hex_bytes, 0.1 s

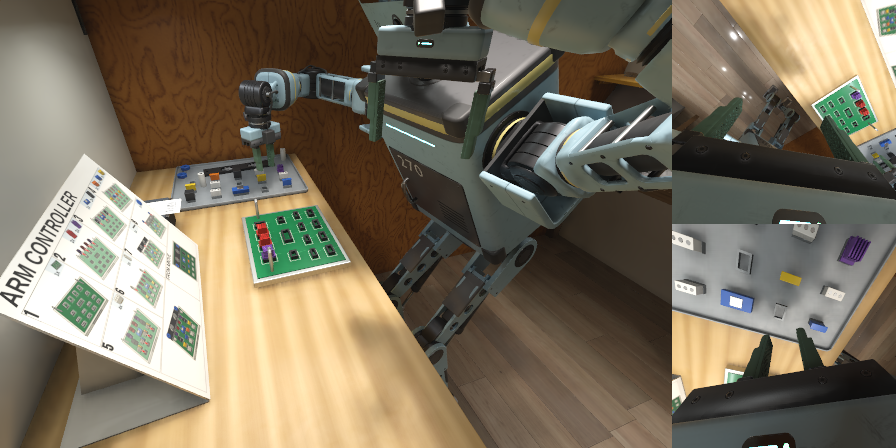R -220 396 955, 1 100 0, 65 -1 76, 35. L 105 133 405, 0 100 0, -85 0 53, 110. Base. Camera 1293, 0 54 84, 100 0 0

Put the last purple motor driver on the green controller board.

8CA8D381D80B800914AEC800800800800800800000800800800
